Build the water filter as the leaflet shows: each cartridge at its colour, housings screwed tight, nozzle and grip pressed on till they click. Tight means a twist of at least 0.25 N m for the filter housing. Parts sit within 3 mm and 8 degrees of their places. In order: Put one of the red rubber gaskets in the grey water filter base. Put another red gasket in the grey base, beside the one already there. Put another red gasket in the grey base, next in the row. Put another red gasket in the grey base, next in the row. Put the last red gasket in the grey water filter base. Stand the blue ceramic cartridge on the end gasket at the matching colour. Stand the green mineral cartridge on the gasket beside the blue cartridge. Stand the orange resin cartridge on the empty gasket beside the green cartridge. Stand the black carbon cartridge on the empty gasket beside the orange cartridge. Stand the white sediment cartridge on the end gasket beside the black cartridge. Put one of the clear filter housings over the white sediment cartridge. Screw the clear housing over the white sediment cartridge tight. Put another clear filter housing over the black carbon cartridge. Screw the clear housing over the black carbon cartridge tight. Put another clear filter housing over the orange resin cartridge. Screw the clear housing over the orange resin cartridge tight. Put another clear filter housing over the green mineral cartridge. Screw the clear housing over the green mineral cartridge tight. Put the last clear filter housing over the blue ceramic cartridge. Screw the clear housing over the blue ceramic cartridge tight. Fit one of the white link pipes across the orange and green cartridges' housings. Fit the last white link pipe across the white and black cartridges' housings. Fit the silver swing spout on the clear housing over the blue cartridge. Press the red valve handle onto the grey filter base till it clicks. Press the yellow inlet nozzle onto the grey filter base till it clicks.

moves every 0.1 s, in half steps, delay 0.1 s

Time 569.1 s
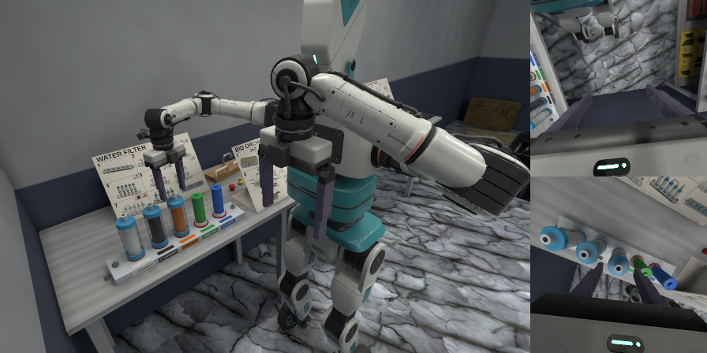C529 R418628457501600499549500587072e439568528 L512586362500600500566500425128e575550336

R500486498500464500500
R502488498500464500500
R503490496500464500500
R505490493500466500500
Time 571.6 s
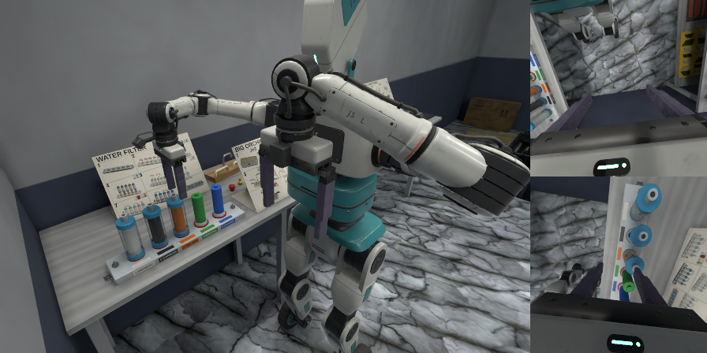C529 R426621447501600501433500574072e437566521 L514586363500600500566500425128e577550337

B480500500
B476500500
B471500500
B466500500
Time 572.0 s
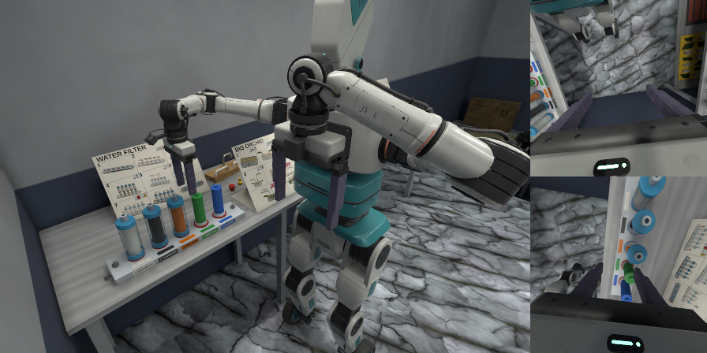C529 R434621454501600501433500574072e445566528 L522586370500600500566500425128e585550344

B462500500
B458500500
B454500500
B450500500
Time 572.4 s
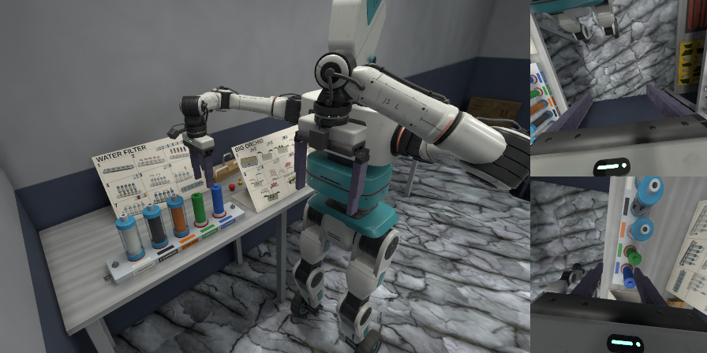C529 R448621467501600501433500574072e459566540 L535586383500600500566500425128e598550357

B447500500
B443500499
B440500499
B438500500
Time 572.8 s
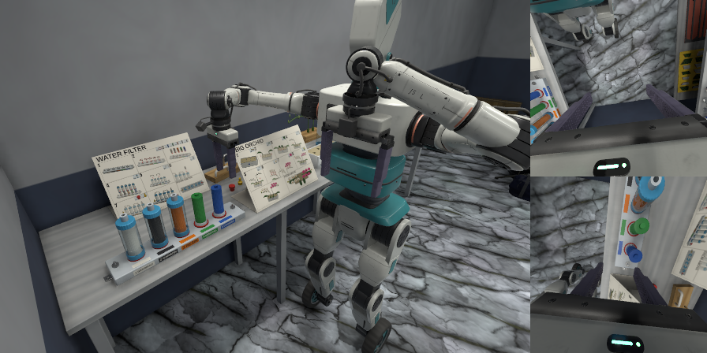C529 R467621484501600501433500574072e478566557 L554586400500600500566500425128e617550373

B435500500
B433500500
B431500500
B430500500
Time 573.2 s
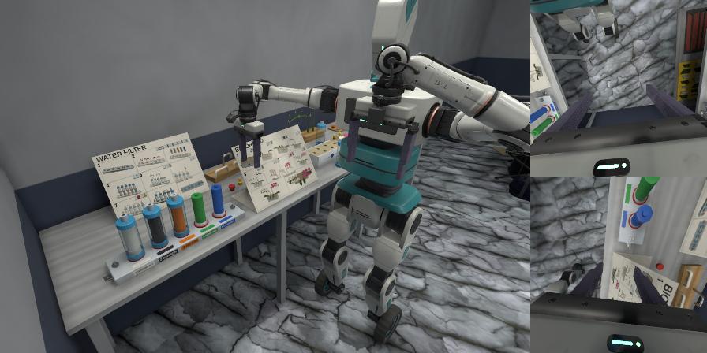C529 R489621504501600501433500574072e500566577 L577586420500600500566500425128e639550393

B429500500
B428500500
B427500500
B427500500
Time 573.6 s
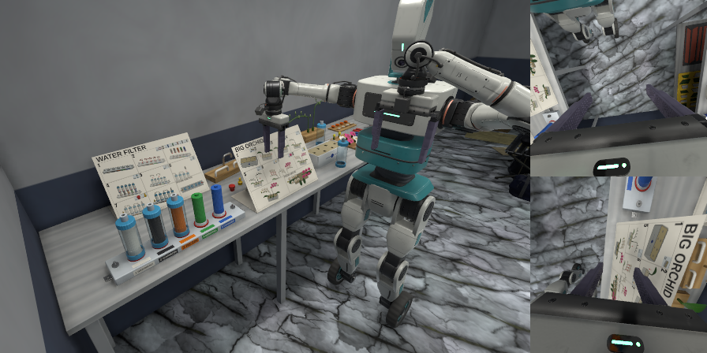C529 R513621525501600501433500574072e524566599 L601586441500600500566500425128e664550415

B427500500
B428500499
B429500499
B430500500
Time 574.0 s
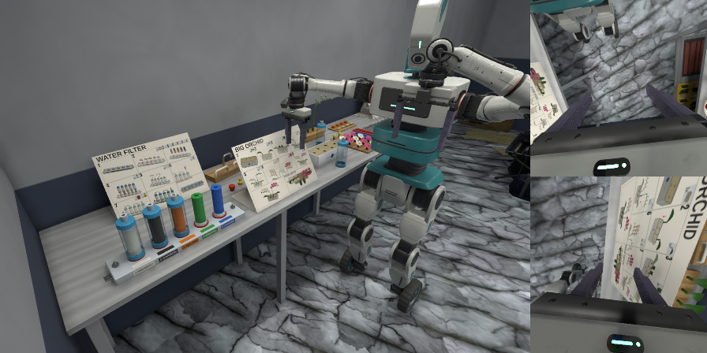C529 R537621547501600501433500575072e549566621 L625586463500600500566500425128e687550436

B432500500
B434500500
B436500500
B438500500
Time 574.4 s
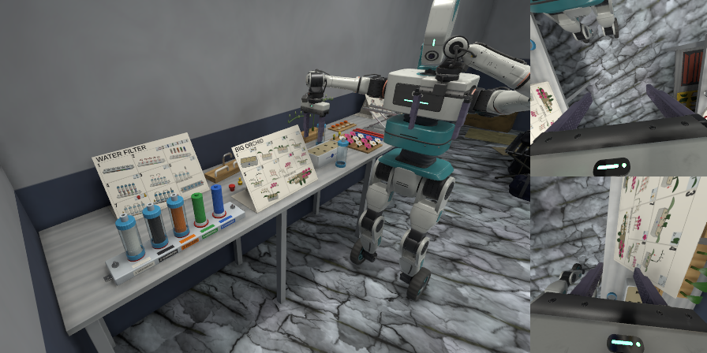C529 R560621567501600501433500575072e571566640 L647586483500600500566500425128e710550456

B441500500
B444500500
B448500500
B451500500
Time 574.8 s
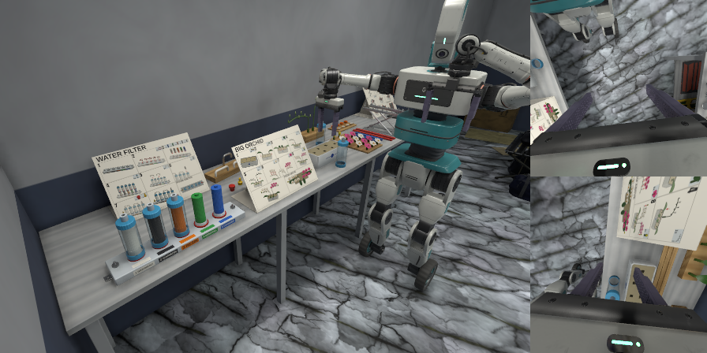C529 R579621584501600501433500575072e590566657 L666586500500600500566500425128e729550473

B455500500
B459500500
B463500500
B468500500
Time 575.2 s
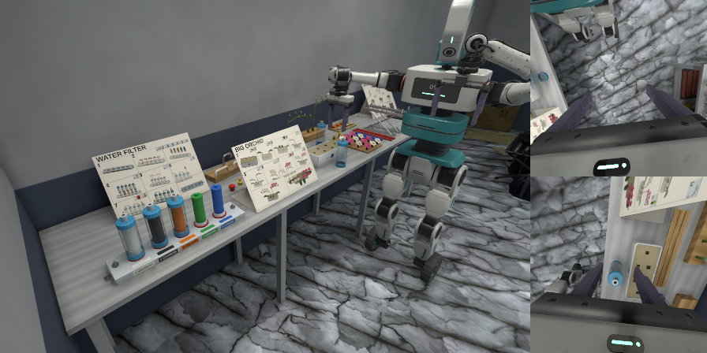C529 R593621596501600501433500575072e604566670 L680586512500600500566500425128e743550485

B472500499
B477500499
B482500500
B487500501
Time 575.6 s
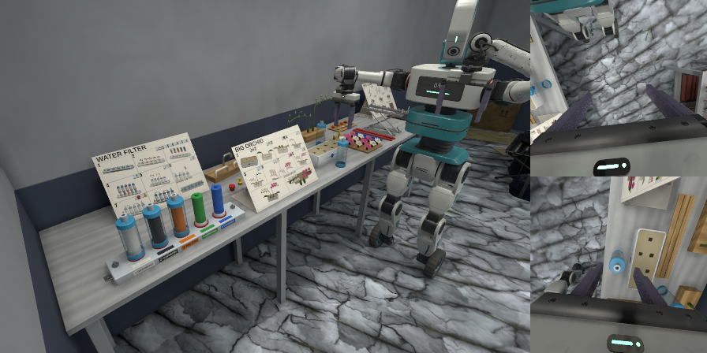C529 R601621604501600501433500575072e612566677 L688586519500600500566500425128e750550492

B492500500
B496500500
hold
hold
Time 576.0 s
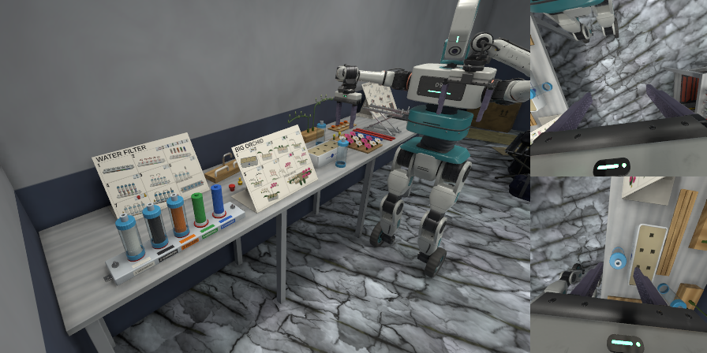C529 R602621605501600501433500575072e614566678 L690586521500600500566500425128e752550494

hold
hold
hold
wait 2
R502518502500500500504e500518504 Le496508502
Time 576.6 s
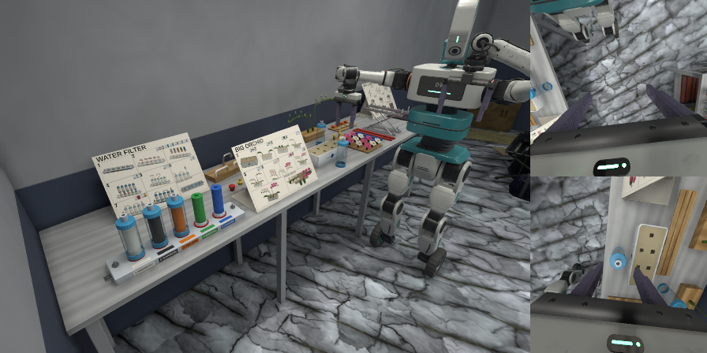C529 R602621605501600501433500575072e614566678 L689586520500600500566500425128e752550494

R505538505e501526508
R505552505500498500500e503518512
R504558503e501516512
R502564504
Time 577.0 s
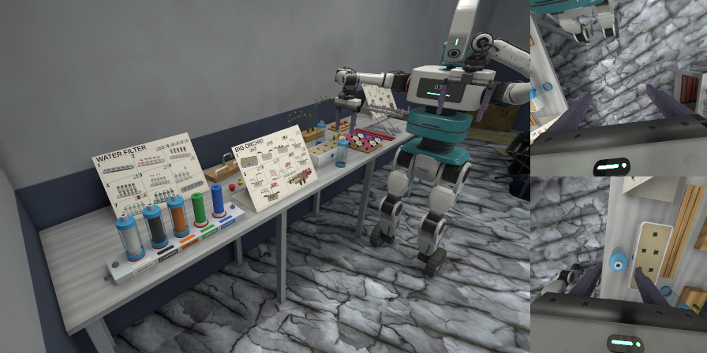C529 R603632606501600501433500574076e614571680 L689586521500600500566500425128e752551494

R500566502
R500562500
R500550498
R502538498
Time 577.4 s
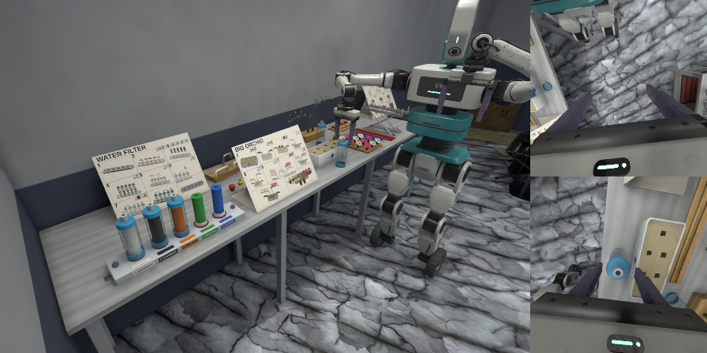C529 R603645606501600501433500574076e614575680 L689586520500600500566500425128e752550494

R500528500
R500514500
R500504500
hold
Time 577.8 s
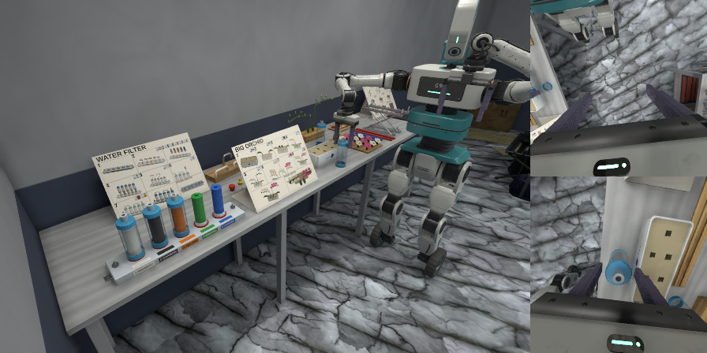C529 R604649606501600501433500574076e614577680 L689586520500600500566500425128e752550494

hold
R500500500498500500460
R500500500498500500460
R500500500500500500460
hold
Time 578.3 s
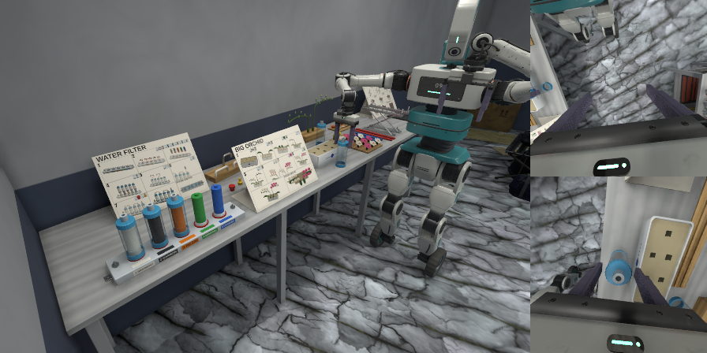C529 R604649606501600500433500574070e614577681 L689586521500600500566500425128e752550494

R500500500500500500460
R500500500500500500490
R500500500500500500490
R500500500500500500490
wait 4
R500482500e500506500 Le498508502
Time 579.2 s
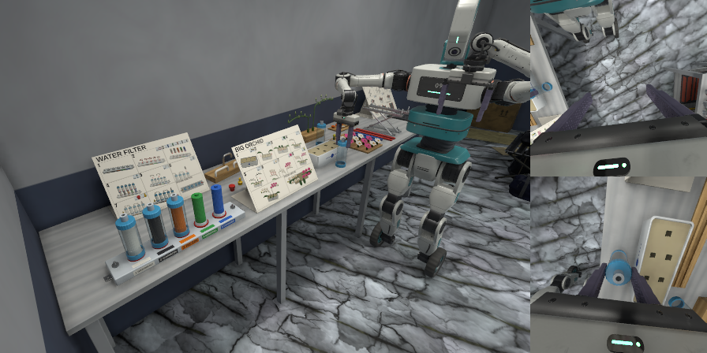C529 R604649606501600500433500574056e614577681 L689586520500600500566500425128e752550494

R500464500
R500450502
R500440500
R500432500
